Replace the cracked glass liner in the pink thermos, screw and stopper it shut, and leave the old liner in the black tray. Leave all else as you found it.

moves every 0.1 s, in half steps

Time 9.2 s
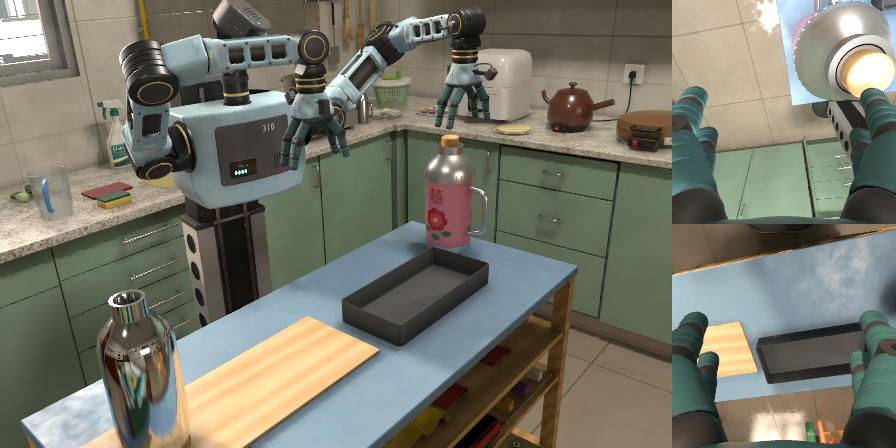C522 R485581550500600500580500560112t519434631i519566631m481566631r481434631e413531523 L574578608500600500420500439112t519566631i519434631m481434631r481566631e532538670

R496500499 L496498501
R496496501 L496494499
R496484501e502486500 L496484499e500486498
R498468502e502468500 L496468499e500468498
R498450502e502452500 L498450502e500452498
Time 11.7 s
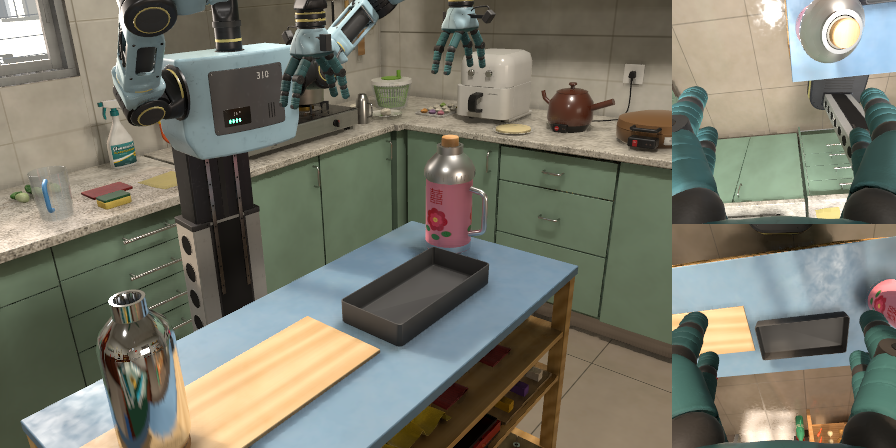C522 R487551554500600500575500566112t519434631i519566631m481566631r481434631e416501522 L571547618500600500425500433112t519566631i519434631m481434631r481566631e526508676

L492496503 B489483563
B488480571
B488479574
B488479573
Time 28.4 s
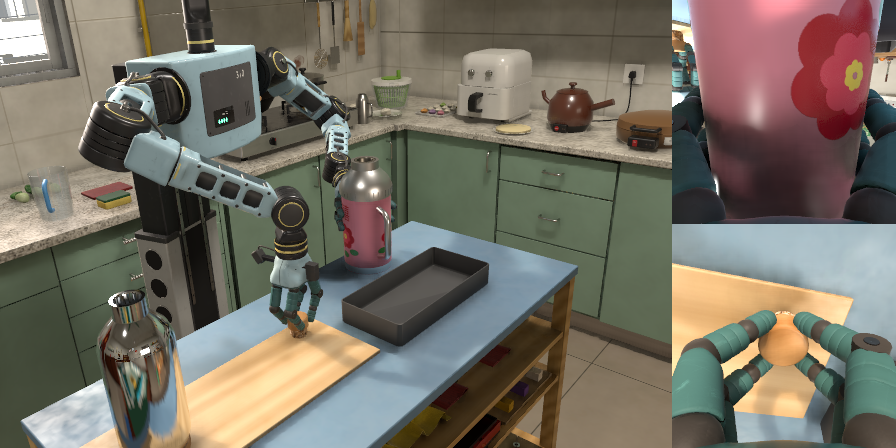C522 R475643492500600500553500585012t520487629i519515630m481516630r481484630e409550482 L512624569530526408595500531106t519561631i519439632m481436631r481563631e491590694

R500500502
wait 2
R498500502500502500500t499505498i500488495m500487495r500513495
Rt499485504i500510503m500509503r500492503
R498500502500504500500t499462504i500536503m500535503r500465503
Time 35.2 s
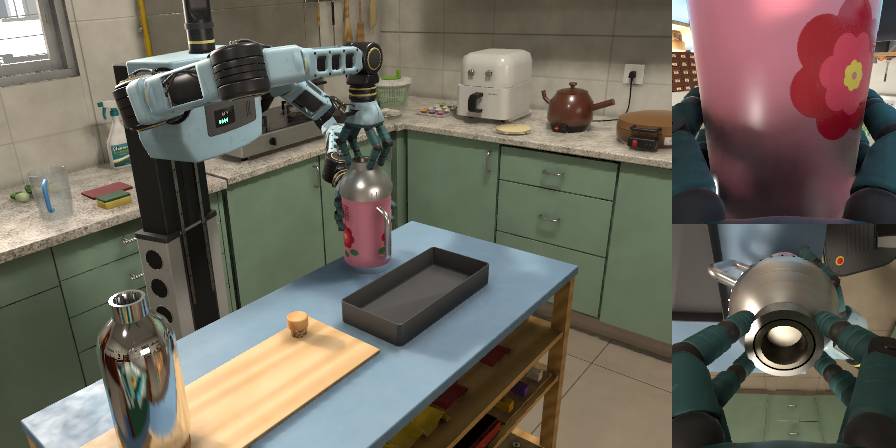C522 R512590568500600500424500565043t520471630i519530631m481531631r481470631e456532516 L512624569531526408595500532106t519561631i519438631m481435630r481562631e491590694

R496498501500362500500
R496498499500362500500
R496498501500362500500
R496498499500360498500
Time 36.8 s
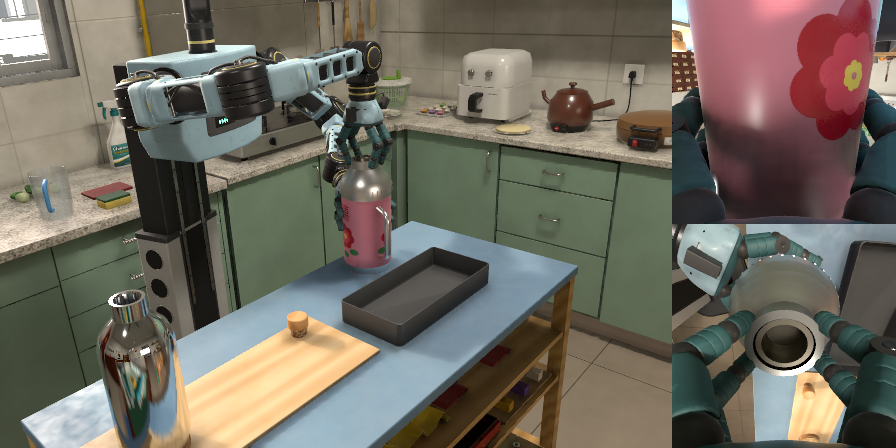C522 R512590569500600500584500446043t520471630i519530631m481531631r481470631e457540515 L512624569530526408595500531106t519561631i519438631m481435630r481562631e491590694

R496498499500362500500i501468488m501468488r501531489e500502500
R496498499500362500500i502468488m502468488r502531489
R496498499500362500500i502468488m502468488r502531489
R496498499500386500500i502468488m502468488r502531489
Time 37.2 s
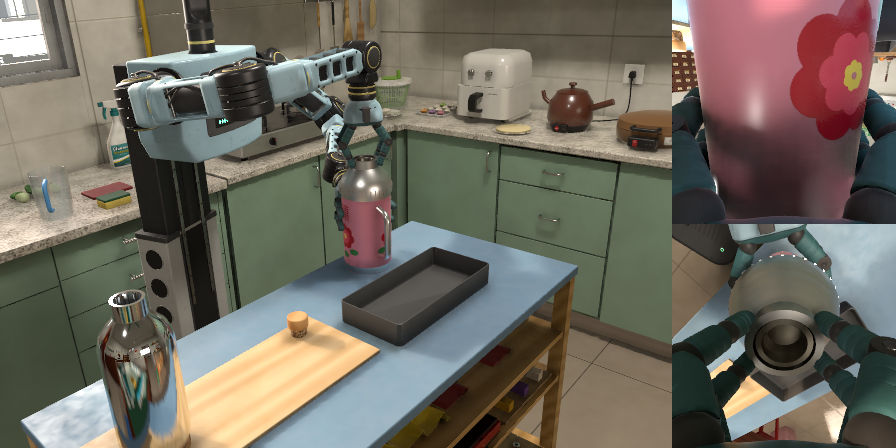C522 R511589569500600500597500523043t520471630i519530631m481531631r481470631e457541515 L512624569530526408595500531106t519561631i519438631m481435630r481562631e491590694

R496498499500428500500i502468488m502468488r502531489
Rt498520494i502468488m502468488r502531489
R496498499500490500500i502468488m502468488r502531489
Ri502468488m502468488r502531489
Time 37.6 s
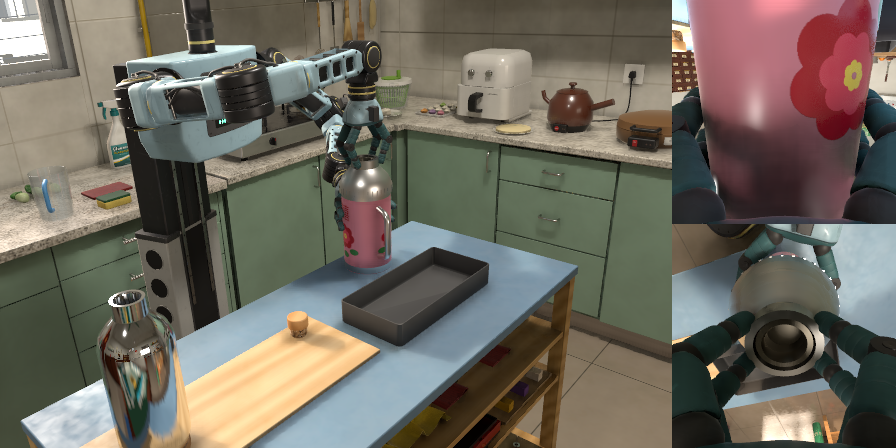C522 R511589569500600500585500552043t519471630i519530631m481531631r481470631e457541515 L512624569530526408595500531106t519561631i519438631m481435630r481562631e491590694

Rt499521494i502467488m502467488r502531489
Rt499516496i502475492m502474492r502524492
Rt500505499i501491498m501491498r501509498
R498498500500502500500t500499500i500501500m500501500r500499500
R498498500500504500500t500497500i500503500m500503500r500497500
R498498500500512500500t500495500i500505500m500504500r500495500
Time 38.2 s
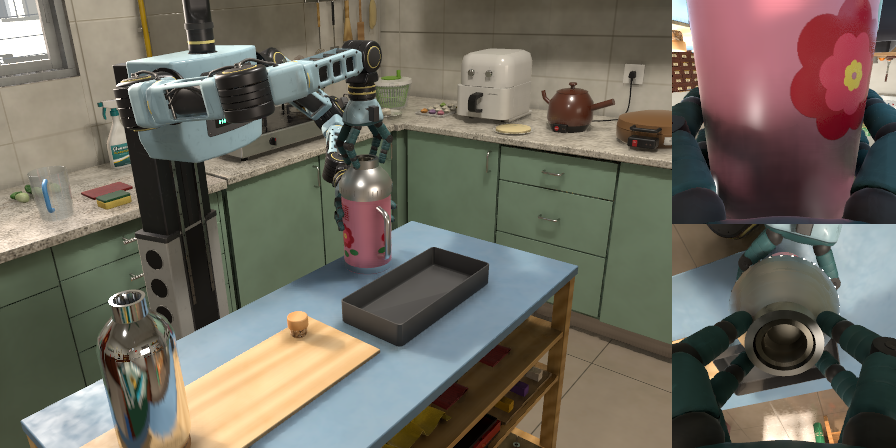C522 R511589569500600500586500551049t519468630i519533631m481534631r481467631e457541515 L512624569530526408595500531106t519561631i519438631m481435630r481562631e491590694

R496498499500548500500t500487500i500512500m500512500r500487500
R496500499500590500500t499487500m500512500r500488500
R496500499500624500500t499492500i500507500m500507500r500492500
R498500498500638500500t500498500m500502500r500498500
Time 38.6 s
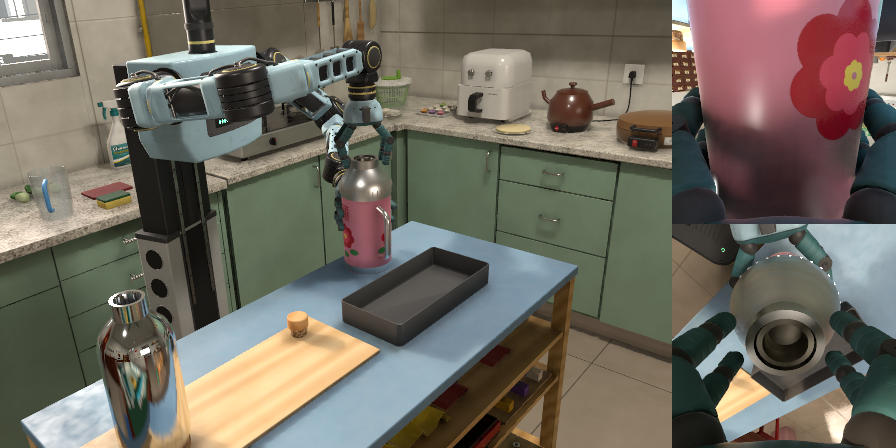C522 R511589569500600500599500513070t519456631i519543631m481544631r481457631e457541515 L512624569530526408595500531106t519561631i519438631m481435630r481562631e491590694

R498498498500642500500m500499500
R498498500500642500500
R496498499500642500500
R496498499500642498500e498486500
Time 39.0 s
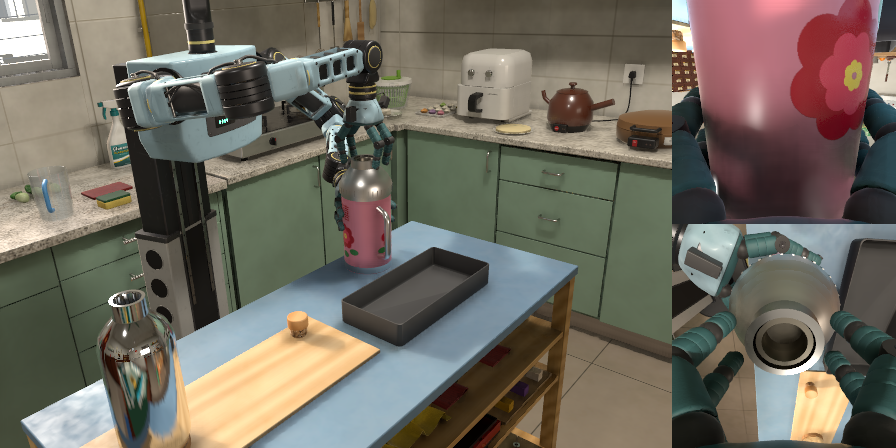C522 R511589569499600500571500429071t519456631i519543631m481543631r481457631e457540515 L512624569530526408595500531106t519561631i519438631m481435630r481562631e491590694

R496500499500642498500
R496500499500642498500 Lr500459503
R496500499500642500500
R498498500500642500500
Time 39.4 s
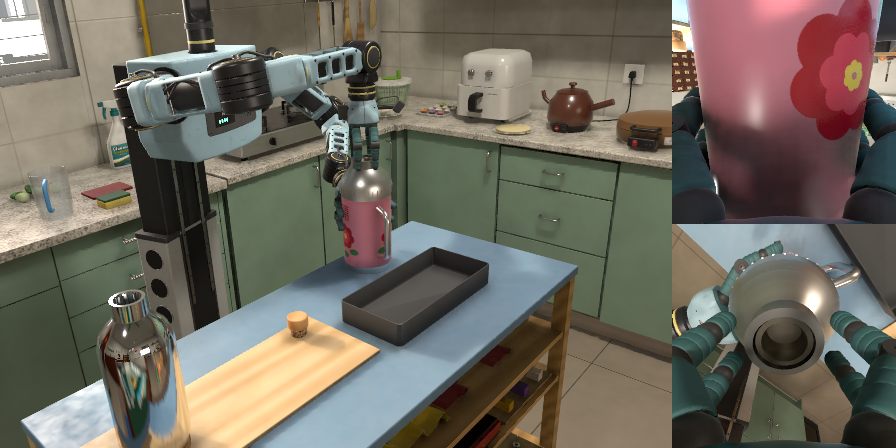C522 R511589569500600500497500400071t519456631i519543631m481543631r481457631e457538515 L512624569530526408595500531106t519561631i519438631m481435630r481562631e491590694

R498498500500642500500
R498498500500642500500
R496498499500642500500
R496498499500642500500e497482504
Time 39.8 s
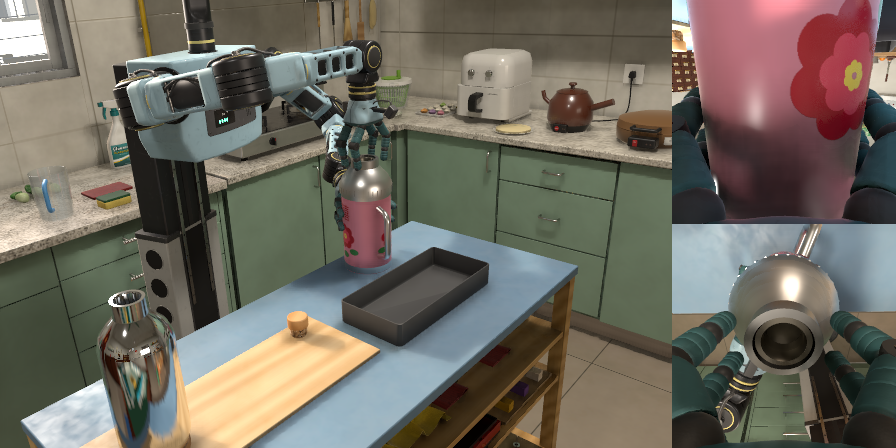C522 R511589569500600500425500434071t519456631i519543631m481543631r481457631e456536515 L512624569530526408595500531106t519561631i519438631m481435630r481562631e491590694

R496500499500642500500
R498498500500642500500
R496500499500642500500
R498498500500642500500
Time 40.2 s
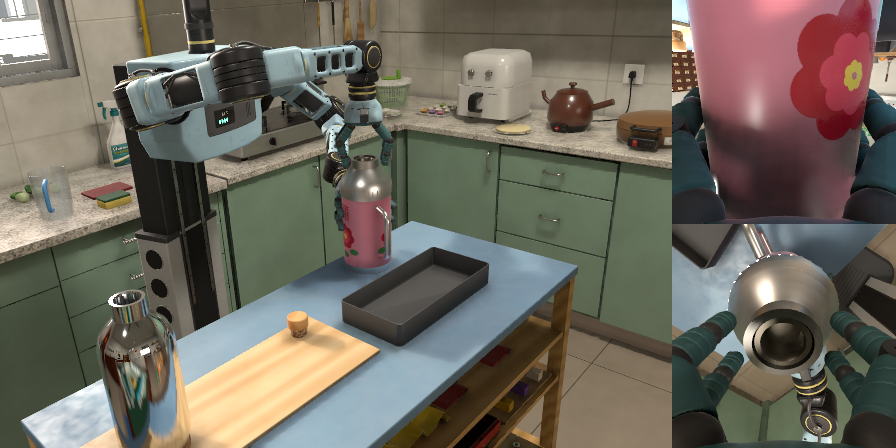C522 R511589569500600500400500500071t519456631i519543631m481543631r481457631e456533516 L512624569530526408595500531106t519561631i519438631m481435630r481562631e491590694

R496498499500642500500
R496498499500634500500
R498498500500596500500
R498500500500552500500
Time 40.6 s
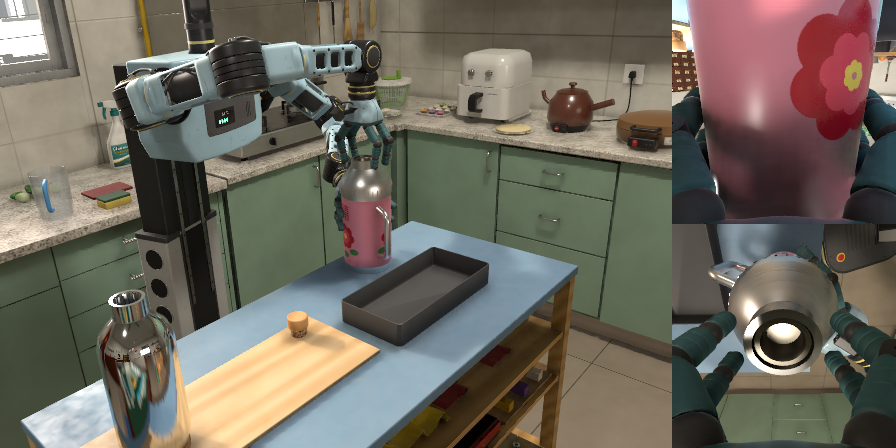C522 R511589569500600500430500571071t519456631i519543631m481543631r481457631e455531516 L512624569530526408595500531106t519561631i519438631m481435630r481562631e491590694

hold
hold
hold
R496498497500500500500
Rt500513500i500487500m500488500r500512500
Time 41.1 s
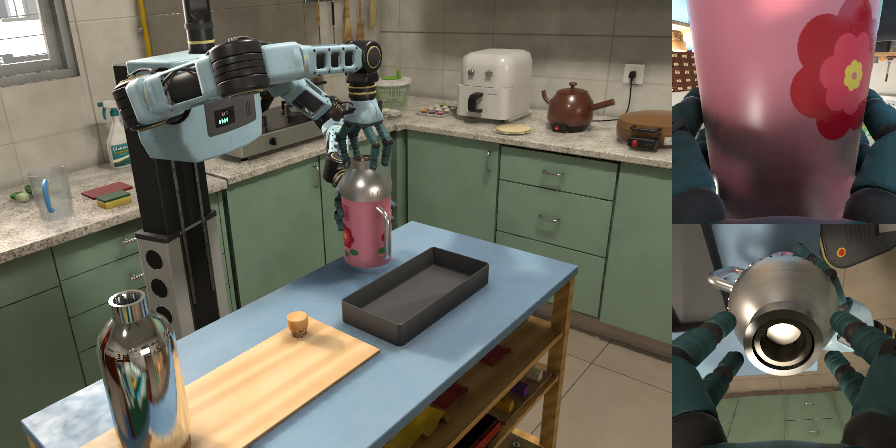C522 R511589569500600500433500574070t519457631i519543631m481543631r481457631e456531516 L512624569530526408595500531106t519561631i519438631m481435630r481562631e491590694

R496498497500498500500
Rt500512500i500488500m500488500r500512500
R496500499500496500500i500495500m500495500r500505500
R496500499500472500500t499500500i500499500m500499500r500501500
